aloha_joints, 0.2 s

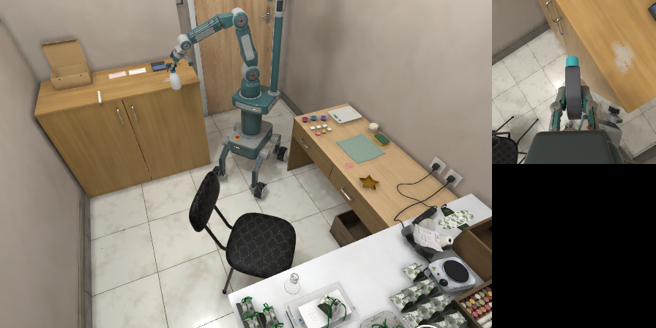R joints 45 6 106 -22 40 38, 353 -402 382, 18 -52 -84, -94 -33 0, 19. Base. Camera 1669 817 1249, -62 -32 -72, -46 89 -1
[0.790, 0.099, 1.849, -0.377, 0.695, 0.669, 0.28, 0.000, 0.000, 0.000]

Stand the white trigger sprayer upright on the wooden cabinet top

[0.885, 0.165, 1.773, -0.385, 0.697, 0.663, 0.00, 0.000, 0.000, 0.000]
